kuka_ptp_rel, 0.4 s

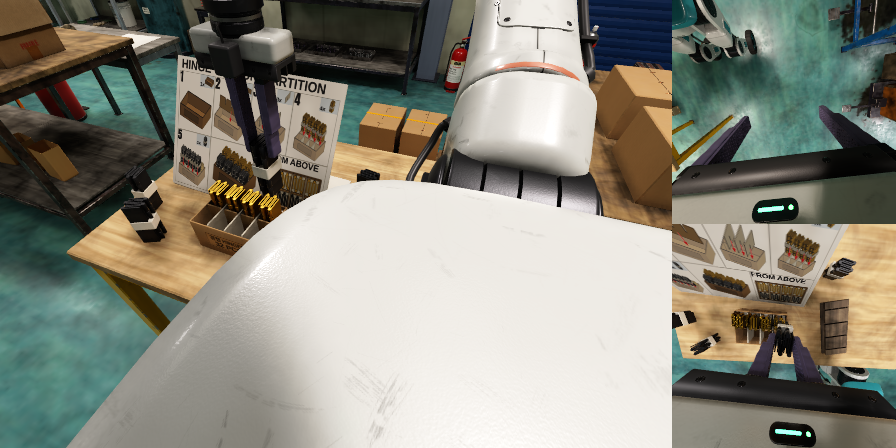R joints -1 118 4 106 -62 86 111, 363 -451 231, -1 0 -100, -100 9 1, 32. L joints -6 123 21 89 123 -102 10, 376 462 346, 0 0 -100, 0 100 0, 128. Torso joints 384. Base. Head -70 46. Camera 98 -76 504, 24 -65 -72, -94 -34 0

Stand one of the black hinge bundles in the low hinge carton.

R: PTP_REL {A1 -19.22, A2 9.60, A3 12.64, A4 -9.14, A5 6.40, A6 -5.66, A7 -1.75}
R: GRIP(21.5)
L: PTP_REL {A1 0.04, A2 0.03, A3 0.02, A4 0.05, A5 0.03, A6 -0.02, A7 0.06}
